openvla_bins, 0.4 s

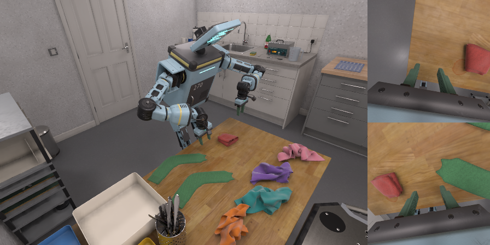R 138 114 1283, 20 75 63, -78 51 -37, 55. L 424 -75 1500, 5 84 54, -70 41 -58, 45. Base. Camera 1651, -4 -84 -54

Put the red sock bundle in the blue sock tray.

181 121 162 133 123 117 128 128 128 128 128 128 128 103 128 128 128
